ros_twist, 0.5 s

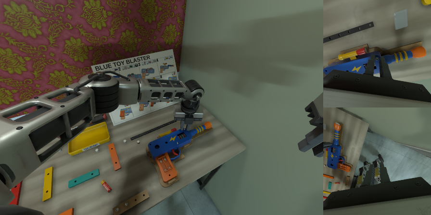R 322 -269 287, 0 0 -100, -26 -97 0, 15. L 495 -11 58, 0 0 -100, 17 -98 0, 15. Base. Head 12 45. Camera 119 17 547, 69 15 -71, 21 -98 0

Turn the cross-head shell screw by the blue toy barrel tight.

right_twist: {linear: {x: 0.000, y: 0.000, z: 0.000}, angular: {x: 0.00, y: 0.00, z: 0.00}}
right_gripper: {position: 0.015}
left_twist: {linear: {x: 0.000, y: 0.001, z: -0.001}, angular: {x: 0.00, y: 0.00, z: 1.99}}
left_gripper: {position: 0.015}
cmd_vel: {linear: {x: 0.000, y: 0.000}, angular: {z: 0.000}}
head: {pan: 0.00, tilt: 0.00}
